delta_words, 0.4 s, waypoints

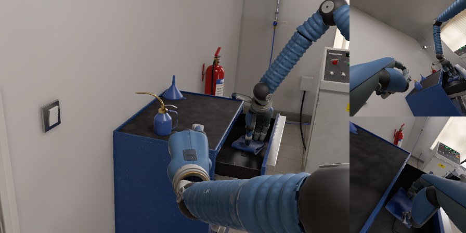R 397 777 1691, -12 99 -4, 40 8 91, 59, tips 27 43 197, 37 128 200, 7 128 199, -22 129 194. L 64 548 1011, -7 64 76, 6 77 -64, 0, tips 56 -124 151, 50 -175 193, 10 -64 104, -18 -60 95. Camera 840, 1 37 93, 100 -4 0

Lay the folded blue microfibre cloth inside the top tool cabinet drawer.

R right 1 down 18 away 2 tipaway 1 close 1t500501500i500500500m500500500r500500500 L right 1 up 1t500500500i500500501m500500500r500500500
